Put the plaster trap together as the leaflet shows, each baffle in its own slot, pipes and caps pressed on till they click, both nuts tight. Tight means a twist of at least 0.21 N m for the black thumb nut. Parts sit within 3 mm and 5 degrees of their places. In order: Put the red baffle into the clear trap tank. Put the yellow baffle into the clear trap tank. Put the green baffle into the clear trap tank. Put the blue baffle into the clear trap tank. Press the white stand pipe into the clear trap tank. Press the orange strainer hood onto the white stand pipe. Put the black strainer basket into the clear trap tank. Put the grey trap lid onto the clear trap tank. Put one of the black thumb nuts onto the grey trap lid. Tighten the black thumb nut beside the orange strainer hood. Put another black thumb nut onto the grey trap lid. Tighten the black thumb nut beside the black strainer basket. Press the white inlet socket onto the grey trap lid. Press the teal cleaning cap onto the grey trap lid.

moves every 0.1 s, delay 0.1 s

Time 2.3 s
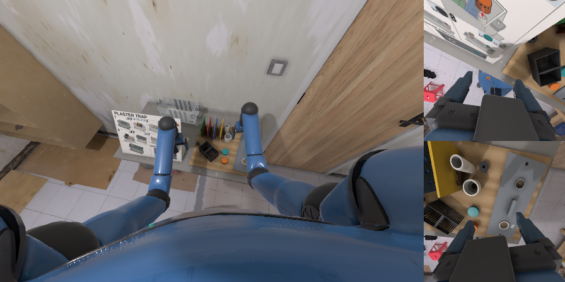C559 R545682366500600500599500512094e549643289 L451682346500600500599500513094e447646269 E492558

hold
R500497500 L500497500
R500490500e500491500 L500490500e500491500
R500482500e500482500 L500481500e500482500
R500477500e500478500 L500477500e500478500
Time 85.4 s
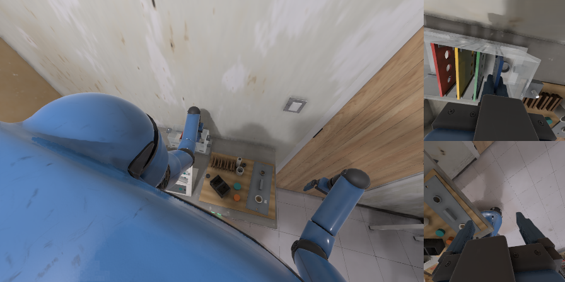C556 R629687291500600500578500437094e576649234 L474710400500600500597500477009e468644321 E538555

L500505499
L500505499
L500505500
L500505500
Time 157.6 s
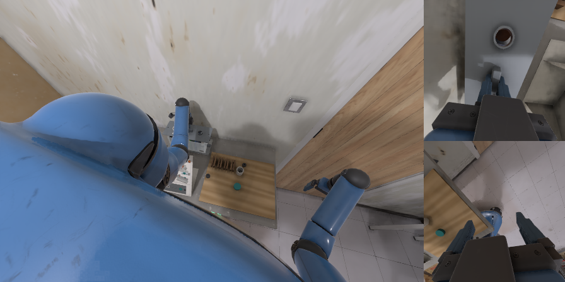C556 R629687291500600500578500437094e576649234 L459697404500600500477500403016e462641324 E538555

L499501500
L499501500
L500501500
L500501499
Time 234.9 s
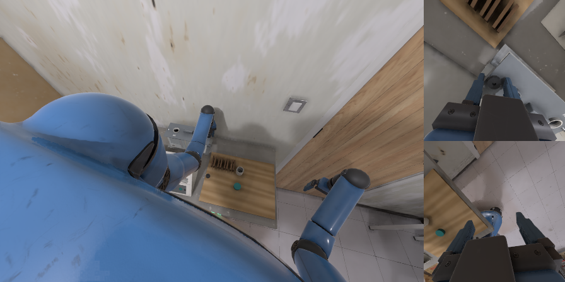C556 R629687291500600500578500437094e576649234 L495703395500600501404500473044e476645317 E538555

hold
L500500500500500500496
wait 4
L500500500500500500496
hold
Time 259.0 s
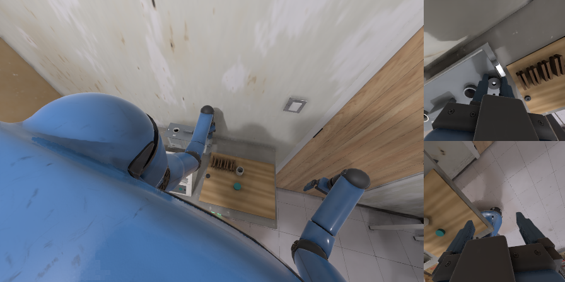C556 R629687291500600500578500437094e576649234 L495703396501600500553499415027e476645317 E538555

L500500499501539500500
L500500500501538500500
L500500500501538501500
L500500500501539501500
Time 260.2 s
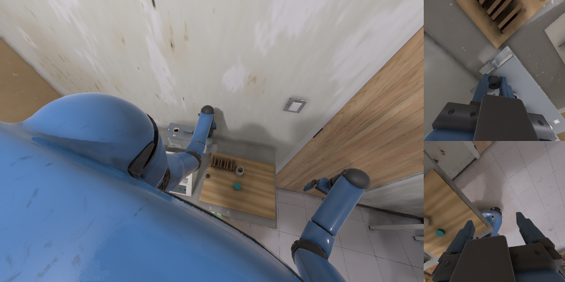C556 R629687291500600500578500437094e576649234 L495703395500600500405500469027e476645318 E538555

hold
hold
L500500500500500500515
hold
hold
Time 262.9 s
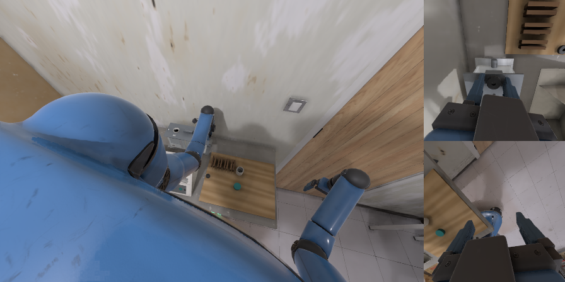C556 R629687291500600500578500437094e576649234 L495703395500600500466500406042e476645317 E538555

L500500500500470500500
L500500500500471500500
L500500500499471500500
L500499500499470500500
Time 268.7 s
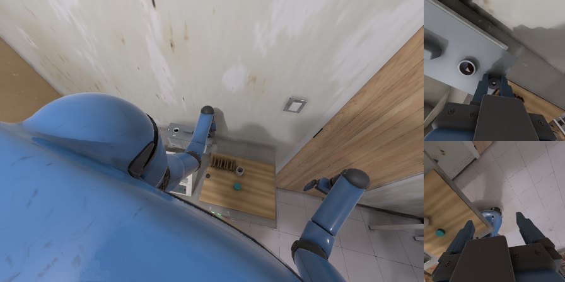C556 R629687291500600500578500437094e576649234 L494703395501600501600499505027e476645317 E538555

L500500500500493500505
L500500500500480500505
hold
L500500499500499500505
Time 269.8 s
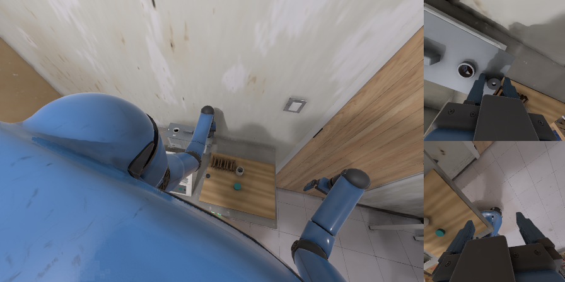C556 R629687291500600500578500437094e576649234 L495703396500600501600500503042e476645317 E538555

hold
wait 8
L500499499500499500500
hold
L500500500500499500500
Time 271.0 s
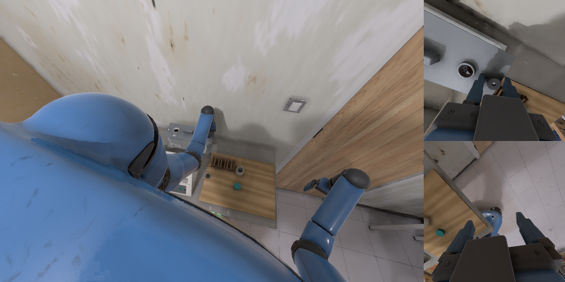C556 R629687291500600500578500437094e576649234 L495703396500600501600500504042e476645317 E538555

L500500500
hold
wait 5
L499499500500500500496
hold
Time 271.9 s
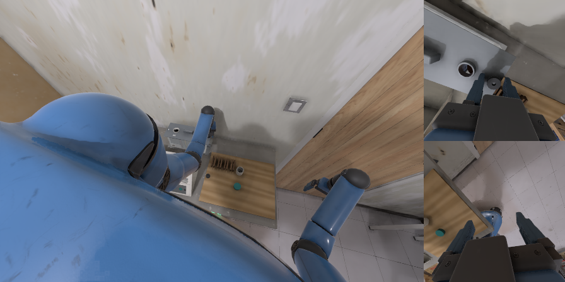C556 R629687291500600500578500437094e576649234 L495703395500600501600500505042e476645317 E538555

hold
hold
L500500499500500500505
L500500499500500500505
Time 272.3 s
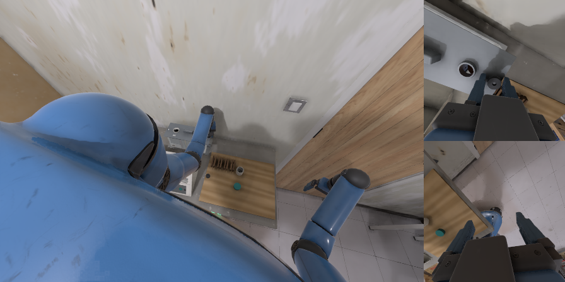C556 R629687291500600500578500437094e576649234 L494703396500600501600500505036e476645317 E538555

L500500500500500500505
L500500500500500500505
L500500500500500500505
L500500500500500500505
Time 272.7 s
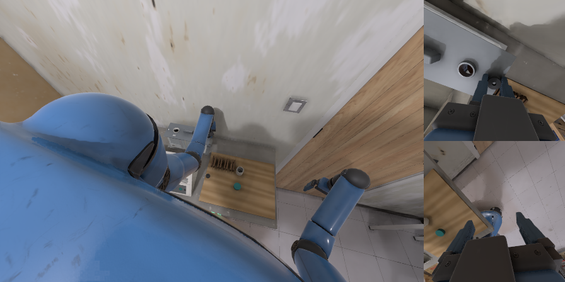C556 R629687291500600500578500437094e576649234 L494703395500600501600500505027e476645317 E538555

hold
hold
hold
hold
L500499500500500500505
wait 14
L500500500500502500500
L500500500500506500500
L500500500500510500500
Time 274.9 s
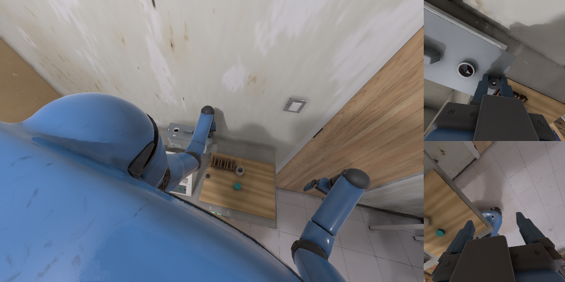C556 R629687291500600500578500437094e576649234 L494703395500600501600500503027e476645317 E538555

L500500500500510500500
L500500500500496500505
hold
hold
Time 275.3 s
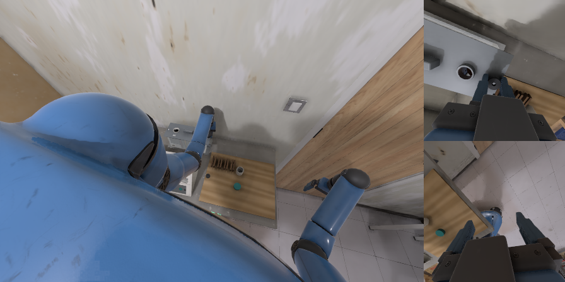C556 R629687291500600500578500437094e576649234 L495703396500600501600500499028e476645317 E538555

hold
hold
L500500499500500500515
hold
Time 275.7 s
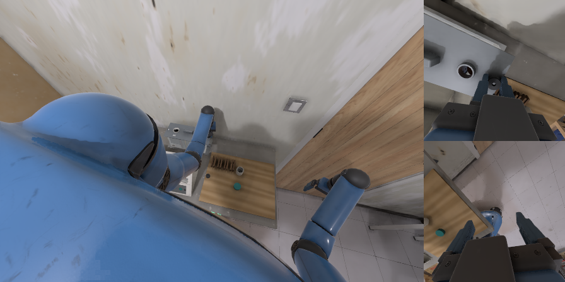C556 R629687291500600500578500437094e576649234 L495703396500600501600500500041e476645317 E538555

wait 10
L500499500
L500497500
L500494500
L500490500
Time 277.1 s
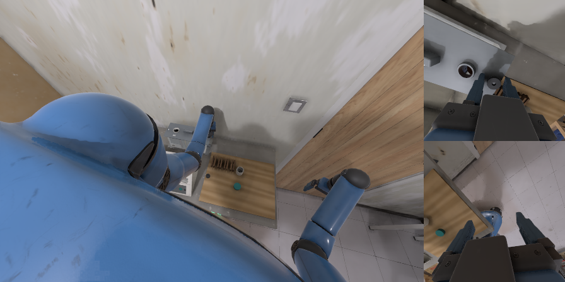C556 R629687291500600500578500437094e576649234 L495703396500600501600500500042e476645317 E538555

L500486499500499500500
L501484497500498500500
L502486494500497500500
L503490489500494500500
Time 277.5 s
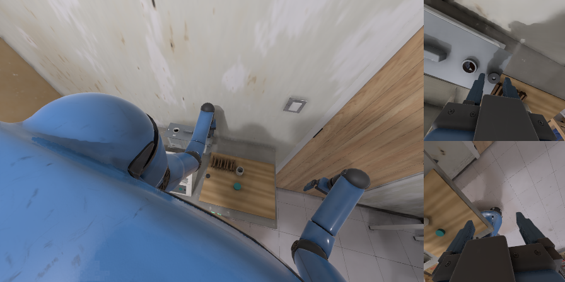C556 R629687291500600500578500437094e576649234 L495696395500600501600500503042e476646316 E538555

L504494483499490500500
L506498478499486500504
L508502474500484500500
L508504472500484500500
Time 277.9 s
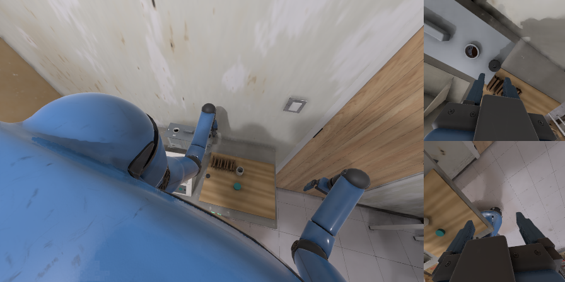C556 R629687291500600500578500437094e576649234 L497694387500600501598500520043e476649309 E538555

L509504471499483500497
L509505472499483500500
L508505472500483500500
L506505472500483500500
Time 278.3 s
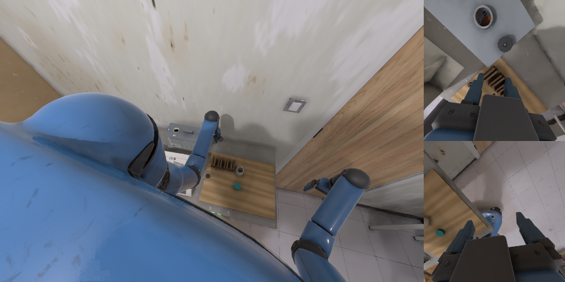C556 R629687291500600500578500437094e576649234 L501696375500600500591500542043e475653301 E538555

L505507472499483499500
L502509473499483499500
L499511474500483500500
L496513474500483500500
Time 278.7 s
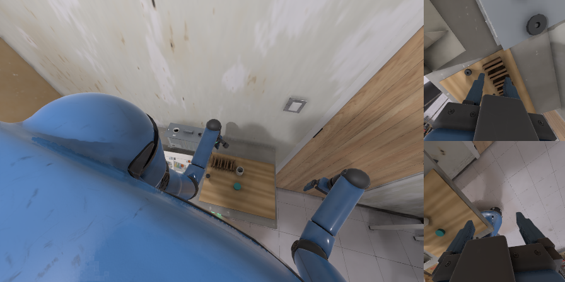C556 R629687291500600500578500437094e576649234 L503699363500600500576500564043e472656291 E538555

L494515474500483500500
L494516474500483500500
L493515473499483500500
L493514474500483500500
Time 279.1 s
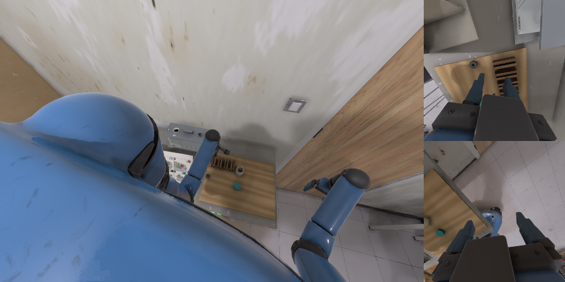C556 R629687291500600500578500437094e576649234 L500706351500600500557500582043e468658279 E538555

L493515475500484500500
L493517478500486500500
L494518481500488500500
L495519486500491500500
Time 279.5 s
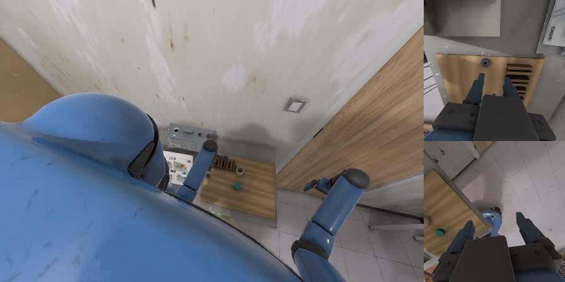C556 R629687291500600500578500437094e576649234 L497713340500600500535500594043e463658269 E538555

L495519491500495500500
L495518494500497500500
L496518496500498500500
L497515498500499499500
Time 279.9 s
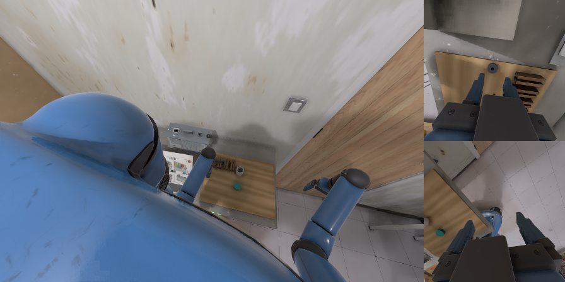C556 R629687291500600500578500437094e576649234 L495721336500600500525500597043e461658264 E538555

L498510499
L498506499500499500500
hold
hold
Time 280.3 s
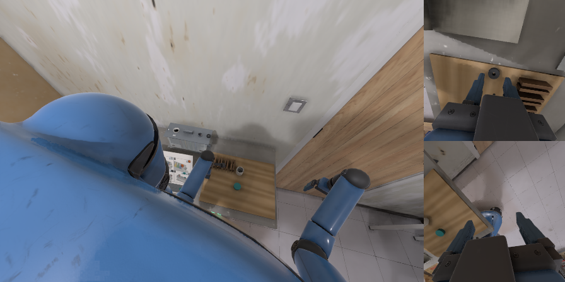C556 R629687291500600500578500437094e576649234 L494727335500600500523500597043e461657263 E538555

L500500500
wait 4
L500500500
L500501500
L499503500
L499505499
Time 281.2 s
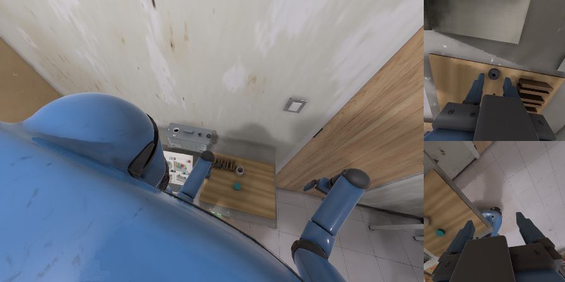C556 R629687291500600500578500437094e576649234 L494727335500600500523500597043e461657263 E538555

L499505499
L499505500
L499505500500500500503
L500505500
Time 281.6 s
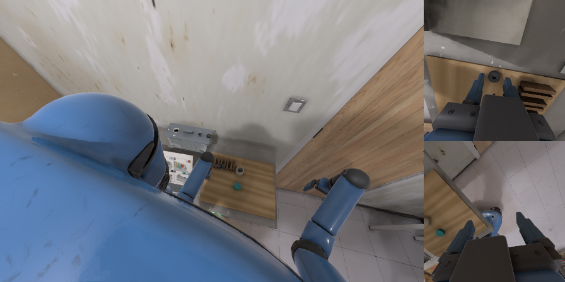C556 R629687291500600500578500437094e576649234 L493730335500600500523500597043e461657263 E538555

L500505500
L500505500500500500495
L500505500
L500505500
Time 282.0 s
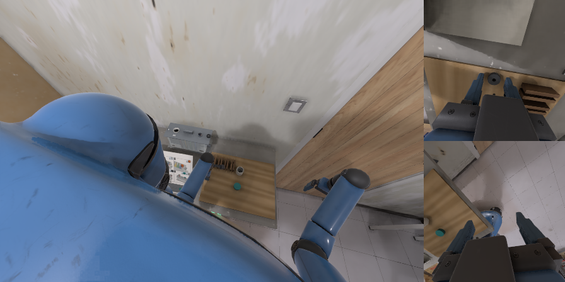C556 R629687291500600500578500437094e576649234 L493732335500600500523500597045e461658264 E538555

L500506500
L500505500
L500505500
L499504500
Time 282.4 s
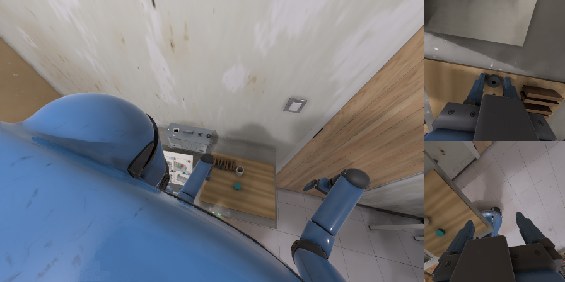C556 R629687291500600500578500437094e576649234 L493735335500600500523500597041e461658264 E538555

L499502500500500500503
hold
hold
L500500499500500500460
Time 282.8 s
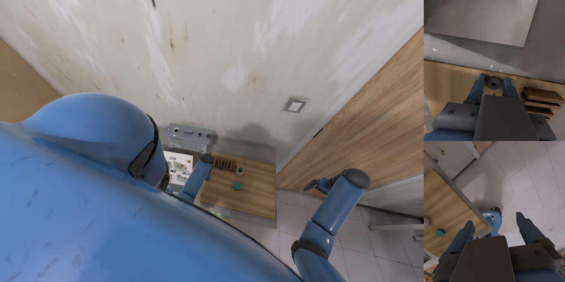C556 R629687291500600500578500437094e576649234 L493736335500600500523500597041e461658265 E538555

hold
L500499500
hold
hold
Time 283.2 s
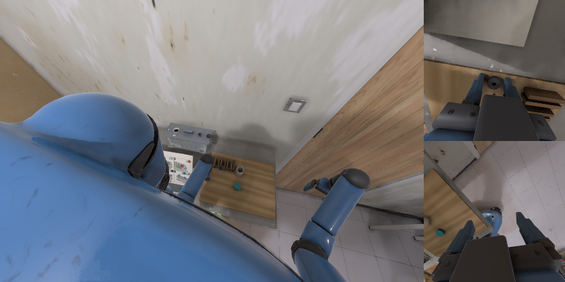C556 R629687291500600500578500437094e576649234 L493735335500600500523500597030e461658265 E538555

L500500500
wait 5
L500498500
L500495500
L501491500
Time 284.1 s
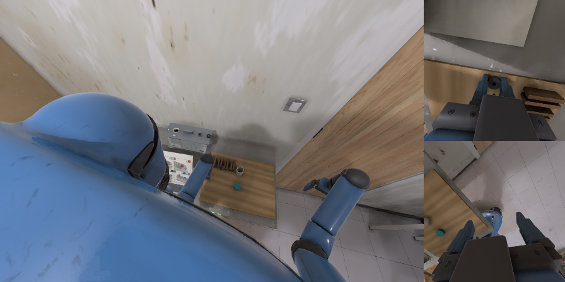C556 R629687291500600500578500437094e576649234 L493735335500600500523500597028e461658264 E538555

L501485500
L501479501
L502476503
L503475505
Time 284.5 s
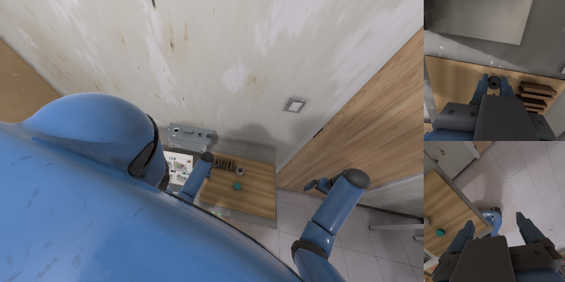C556 R629687291500600500578500437094e576649234 L494727335500600500523500597028e461658264 E538555

L505474511
L507474517
L510474523
L512473528
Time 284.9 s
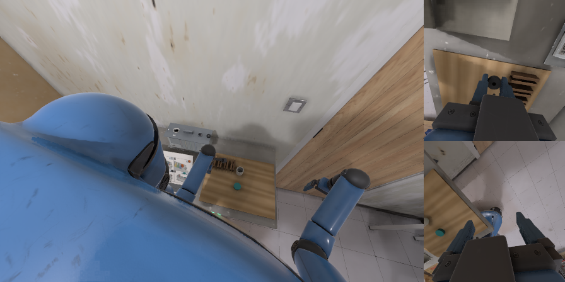C556 R629687291500600500578500437094e576649234 L496717340500600500523500597028e463658268 E538555

L512473531
L510473532
L507474533
L502477532
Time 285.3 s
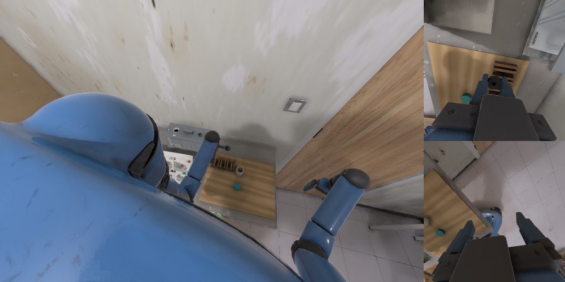C556 R629687291500600500578500437094e576649234 L501705353500600500523500597028e469657281 E538555

L493481532
L484484533501500500500
L478487532
L474489532
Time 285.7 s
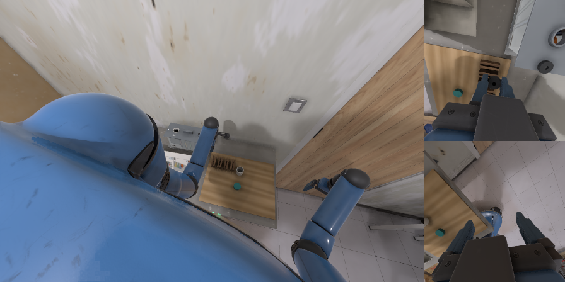C556 R629687291500600500578500437094e576649234 L498696368501600500523500597028e473655295 E538555

L473490532
L473490531
L471491530
L469492528
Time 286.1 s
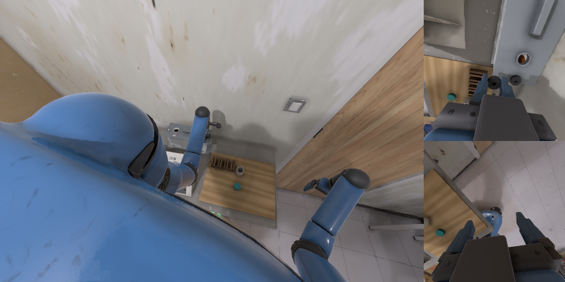C556 R629687291500600500578500437094e576649234 L487692382501600500523500597028e472651306 E538555

L466494524
L463496519
L461498517
L460499516
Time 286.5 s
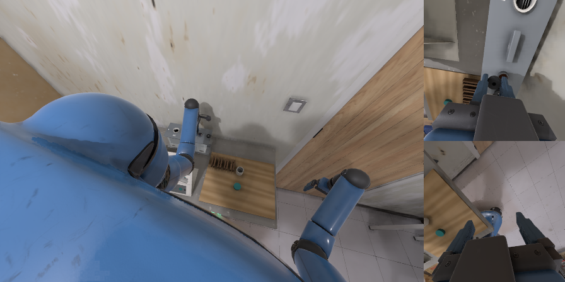C556 R629687291500600500578500437094e576649234 L470689394501600500523500597028e466646317 E538555

L459500515
L459501514
L460501514
L460500514
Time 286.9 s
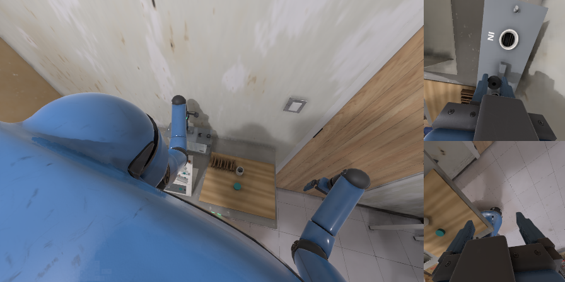C556 R629687291500600500578500437094e576649234 L451690401501600500523500597028e459642324 E538555

L459500514
L459500514
L463500513
L467501512
